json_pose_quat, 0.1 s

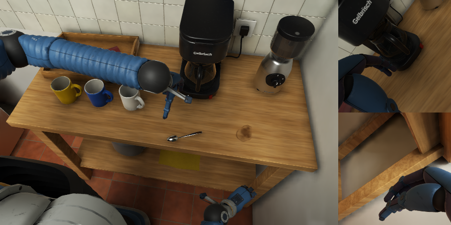R 320 -635 615, 21 -37 -91, 70 -59 40, 15, tips 15 27 144, 23 56 142, 6 56 142, -11 57 138. L 509 -301 989, -5 1 -100, -98 19 5, 116, tips 15 26 139, 24 -111 142, 6 -111 142, -9 -31 70. Camera 29 -385 1667, 53 11 -84, 17 -99 -2
{"right": {"position": [0.320, -0.635, 0.615], "rotation": [0.215, 0.892, 0.396, 0.020], "gripper": 0.015, "thumb": [0.015, 0.027, 0.144], "index": [0.023, 0.056, 0.142], "middle": [0.006, 0.056, 0.142], "ring": [-0.011, 0.057, 0.138]}, "left": {"position": [0.509, -0.301, 0.989], "rotation": [0.016, 0.637, -0.770, -0.020], "gripper": 0.116, "thumb": [0.015, 0.026, 0.139], "index": [0.024, -0.111, 0.142], "middle": [0.006, -0.111, 0.142], "ring": [-0.009, -0.031, 0.070]}}

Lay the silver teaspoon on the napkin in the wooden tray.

{"right": {"position": [0.319, -0.635, 0.615], "thumb": [0.015, 0.026, 0.144], "index": [0.023, 0.057, 0.142]}, "left": {"position": [0.504, -0.310, 0.984], "rotation": [0.021, 0.657, -0.753, -0.017], "gripper": 0.098, "thumb": [0.015, 0.009, 0.141], "index": [0.024, -0.102, 0.142], "middle": [0.006, -0.101, 0.142]}}
